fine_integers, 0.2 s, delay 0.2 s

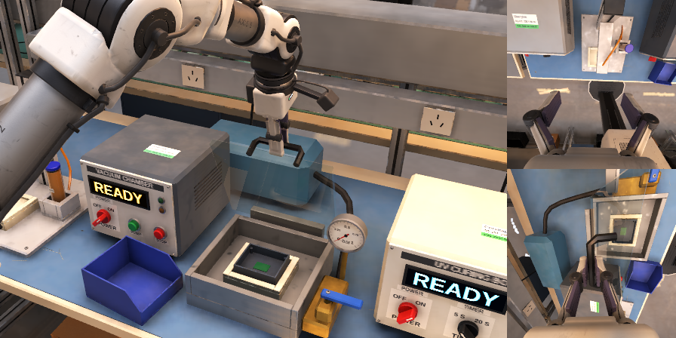R 668 -419 1137, 23 1 -97, -97 0 -23, 11. L 563 248 1255, 0 0 -100, 0 -100 0, 96. Camera -125 -726 1586, 79 35 -51, 42 -91 1
66753,-41877,113732,-20943,20917,-2402,1111,56310,24770,125488,-31399,-3,9,9599

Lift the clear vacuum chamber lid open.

69110,-41851,114087,-20787,20901,-2741,0,56384,24754,125461,-31416,-5,18,9600
